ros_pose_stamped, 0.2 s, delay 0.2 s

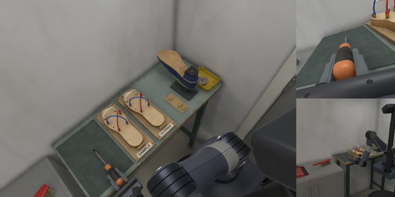R 344 360 21, 100 -3 -5, -3 -100 0, 29. Base. Camera 56 363 884, 43 -35 -83, -70 -71 -7
pose: {position: {x: 0.3436, y: 0.3595, z: 0.0213}, orientation: {x: 0.725, y: -0.011, z: 0.689, w: 0.009}}
gripper: {position: 0.0292}
base: {forward: 0.0000, left: 0.0000, turn_left: 0.000}

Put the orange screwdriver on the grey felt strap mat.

pose: {position: {x: 0.3439, y: 0.3593, z: 0.0162}, orientation: {x: 0.725, y: -0.011, z: 0.689, w: 0.009}}
gripper: {position: 0.0000}
